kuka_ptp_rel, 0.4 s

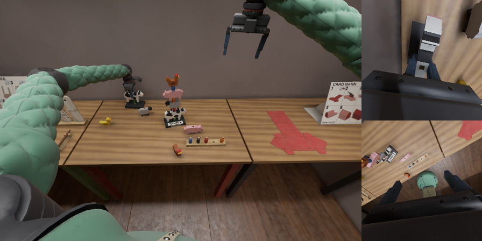R joints 91 26 -66 97 -86 114 -108, 762 -28 545, 0 0 -100, 0 -100 0, 110. L joints 84 51 -106 53 99 -70 -74, 920 673 99, 0 0 -100, -97 -25 0, 24. Torso joints 758. Base. Camera 146 29 739, 68 21 -70, 30 -96 0

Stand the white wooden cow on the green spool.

L: PTP_REL {A1 -0.58, A2 -0.27, A3 0.21, A4 -0.47, A5 -0.02, A6 0.33, A7 -0.18}
L: GRIP(0.0)
